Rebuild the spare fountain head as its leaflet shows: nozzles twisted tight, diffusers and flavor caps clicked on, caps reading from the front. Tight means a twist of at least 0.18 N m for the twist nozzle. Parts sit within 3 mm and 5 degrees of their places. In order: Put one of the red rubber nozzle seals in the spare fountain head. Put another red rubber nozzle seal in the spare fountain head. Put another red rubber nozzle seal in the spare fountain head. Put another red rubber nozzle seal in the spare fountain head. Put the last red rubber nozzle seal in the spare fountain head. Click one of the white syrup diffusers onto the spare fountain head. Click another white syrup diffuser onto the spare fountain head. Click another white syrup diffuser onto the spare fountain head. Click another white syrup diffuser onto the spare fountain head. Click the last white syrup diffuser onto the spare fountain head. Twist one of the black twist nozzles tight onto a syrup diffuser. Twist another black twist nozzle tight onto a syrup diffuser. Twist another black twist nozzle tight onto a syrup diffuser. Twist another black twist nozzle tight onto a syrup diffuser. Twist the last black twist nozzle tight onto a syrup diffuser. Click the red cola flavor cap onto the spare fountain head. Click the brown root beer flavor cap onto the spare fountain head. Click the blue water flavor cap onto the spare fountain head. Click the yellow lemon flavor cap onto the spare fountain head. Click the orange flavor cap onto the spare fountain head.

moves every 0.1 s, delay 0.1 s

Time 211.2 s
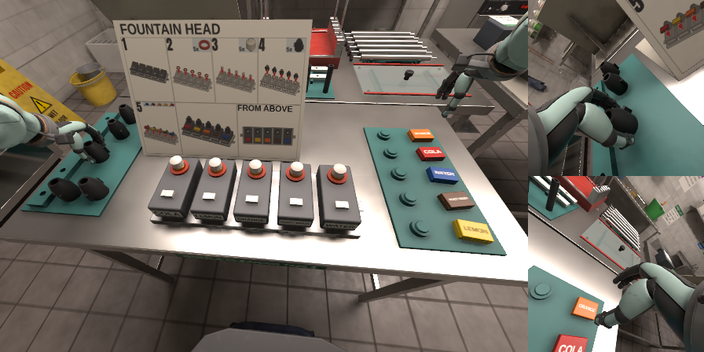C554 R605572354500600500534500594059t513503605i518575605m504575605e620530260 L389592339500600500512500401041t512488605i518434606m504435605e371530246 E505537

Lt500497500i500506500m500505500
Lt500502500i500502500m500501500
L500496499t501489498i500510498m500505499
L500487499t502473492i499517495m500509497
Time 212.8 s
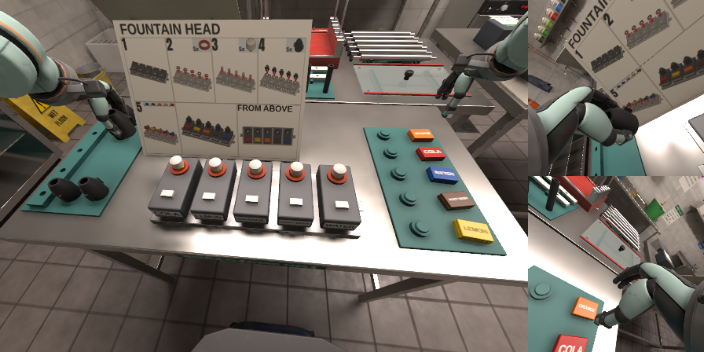C554 R605572354500600500534500594059t513503605i518575605m504575605e620530261 L430565332500600501518501402032t512485604i518439605m503440605e376532261 E505537

L552499489499498500500t502482496i499511497m501506498e526505542
L552498490500498500500t502478495i500514497m501507498e530501541
L553498489500498499500t502476493i500515496m501508497e534500540
L552499489500498499500t502475493e538498538
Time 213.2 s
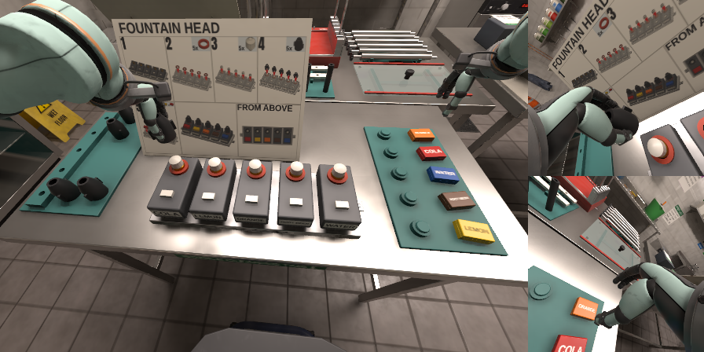C554 R605572354500600500534500594059t513503605i518575605m504575605e620530260 L454565327500600500521500402032t512484604i518440605m504440605e389532278 E505537

L551498489500498500500t502476494
L552498489500498500500t502478494
L552498489500498499500t502479495i499514497m500507498
L552498489500498499500t502481495i499512497m500506498
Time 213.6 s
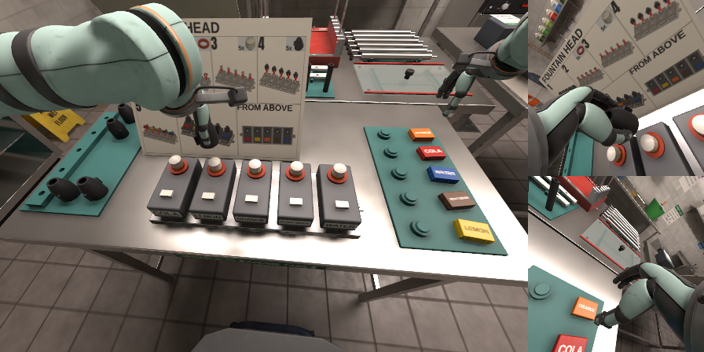C554 R605572354500600500534500594059t513503605i518575605m504575605e620530260 L477565323500600500524500403031t512484604i518440605m504440605e408526292 E505537

L551498489500498499500t502483496i499511497
L551498489500498499500t501485497i499510498m500505499e553490514
L551499489500498499500t501486497e554495511
L551499489500498499500t501483497i499511498e555494506
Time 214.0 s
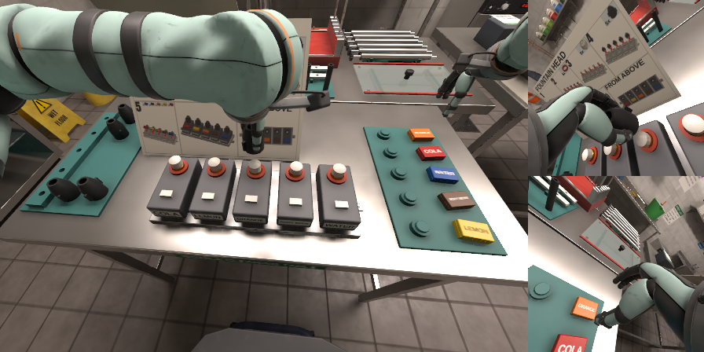C554 R604572354500600500534500594059t513503605i518575605m504575605e620530260 L500565319500600500528500404032t513484604i518439605m503440605e432520298 E505537

L551499489500498499500e554490500
L551498489t501483496e553489495
L550498490501499499500t501484496e552496493
L546500491501499499500t501485497i499510497e546502492
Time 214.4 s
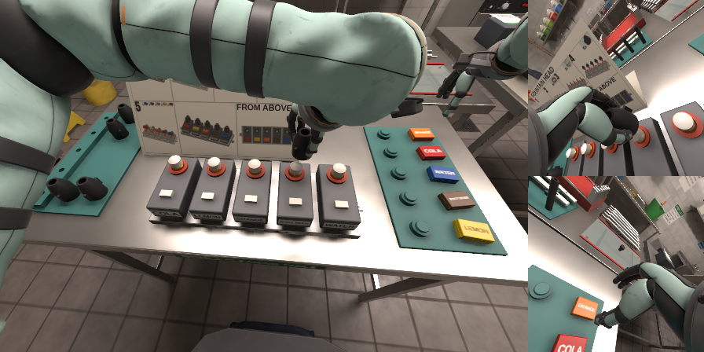C554 R604571354500600500534500594059t513503605i518575605m504575605e619530260 L523565315499600500531500405032t513484604i518439606m503440605e456514296 E505537

L540502491t501486497e541507492
L528504493t501484497i500511497e527510495
L516505496500500498500t501481496i500513497m501507498e516510498
L506504499t502476494i500516496m501508497e508510501
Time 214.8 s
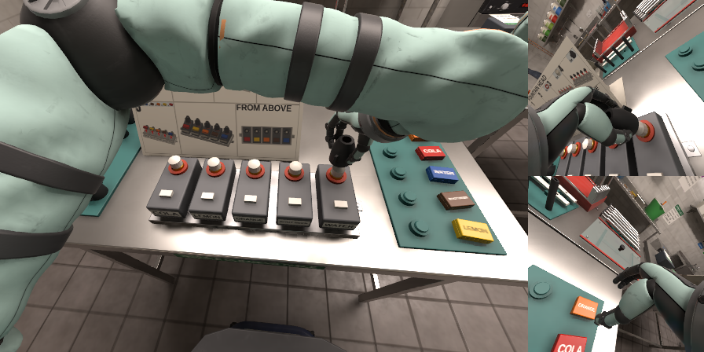C554 R604572354500600500534500594059t513503605i518575605m504575605e619530260 L536568312500600500531500405032t513484604i518439605m503440605e469517293 E505537

L500504499
L499503499
L499501499t502478494i499515496
Lt502479495i499514497m500507498
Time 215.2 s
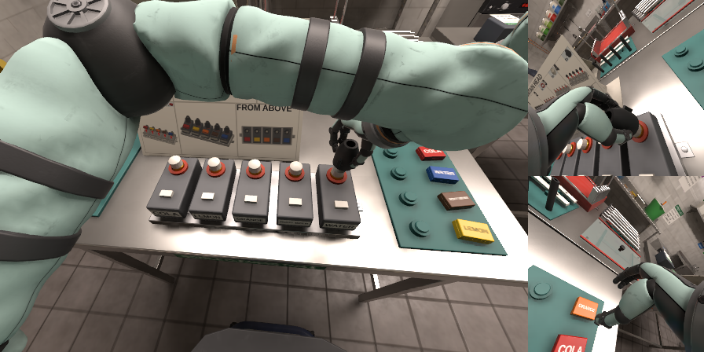C554 R604572354500600500534500594059t513503605i518575605m504575605e619530260 L537569312501600500531500405031t513484604i519440605m504441605e469518293 E505537

Lt502480495i499513497m500506498
Lt502481495
Lt501482496i499512497
Lt501484496i499511497m500505498
Lt501484497
L498498499i499510498
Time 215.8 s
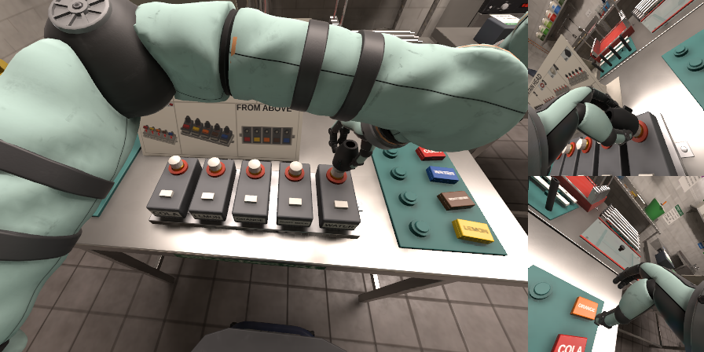C554 R604572354500600500534500594059t513503605i518575605m504575605e619530260 L537569312501600500531500405032t512485604i518440605m503441605e469518293 E505537

L497498499t502480495i499512497m501506498
Lt502477494i499514496m501507498
hold
Lt502477494i499515496
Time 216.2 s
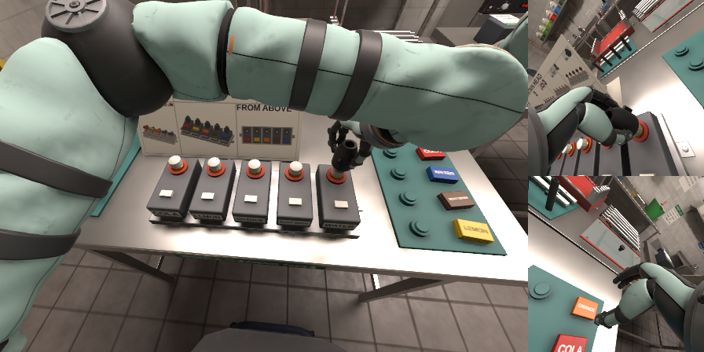C554 R604572354500600500534500594059t513503605i518575605m504575605e619530260 L536569312501600500531500405031t513484604i518440605m504441605e469518293 E505537

hold
L498499498
L497500497t502478494
L497500498
Lt502479495i499513497
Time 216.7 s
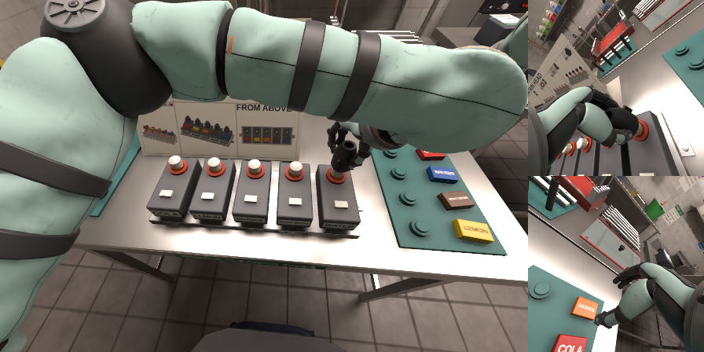C554 R604572354500600500534500594059t513503605i518575605m504575605e619530260 L536570312501600500531500405031t513484604i518440605m504441605e468518294 E505537

L498502498t502480495m500506498
L499506498
L499508499t502481496i499513497
L499507499t501482496i499512497
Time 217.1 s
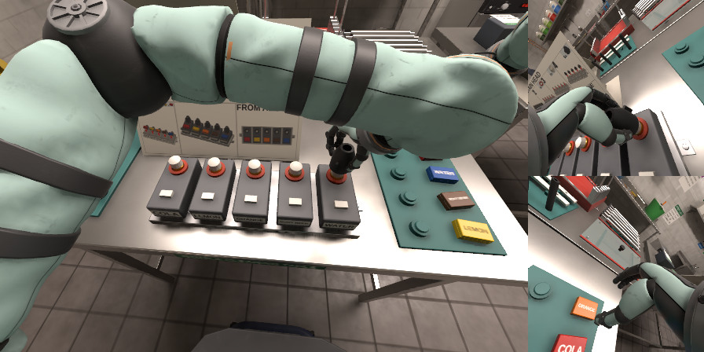C554 R604572354500600500534500594059t513503605i518575605m504575605e619530260 L536572312500600500531500405031t513484604i518439605m503441605e469520294 E505537

L499507499
L499506499t501483496
L499505499t501482496
L499505499t501480495i500513497
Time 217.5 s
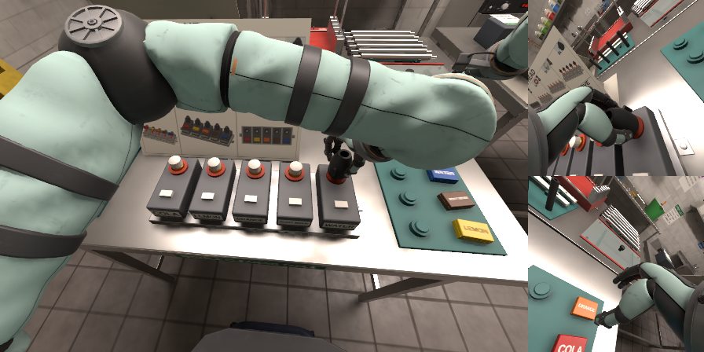C554 R604572354500600500534500594059t513503605i518575605m504575605e619530260 L536576312501600500531500405032t513484604i517439605m503441605e469522295 E505537

L498504499t501479495i500514497m501507498
L498501499
L498500499500505501500t501478494i499514496
L499500499500514501500t501479495
